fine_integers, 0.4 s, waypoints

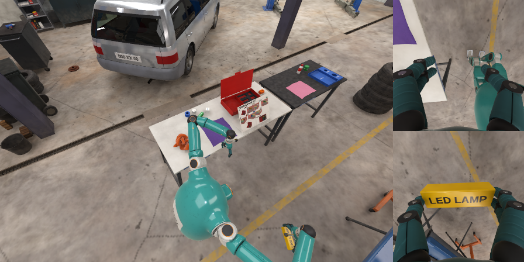R 440 -383 178, -1 0 -100, 31 95 0, 126, tips 0 -74 146, 12 69 146, -12 69 146. L 323 318 249, 0 0 -100, -1 -100 0, 86, tips 0 53 146, 12 -51 147, -12 -51 147. Base. Camera -163 -299 1495, 21 58 -79, 94 -35 -1
44005,-38323,17789,-4940,-30946,43,12570,0,-7388,14570,1151,6903,14623,-1152,6881,14617,32314,31789,24944,-31414,126,33,8642,0,5255,14565,1152,-5104,14696,-1151,-5090,14689,0,0,0

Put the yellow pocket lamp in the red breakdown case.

43938,-38306,17856,-4943,-30965,37,11075,0,-5594,15066,1151,5513,14960,-1151,5487,14917,32232,31810,24966,-31407,126,42,8688,0,5321,14566,1152,-5165,14674,-1151,-5153,14667,8104,436,1106
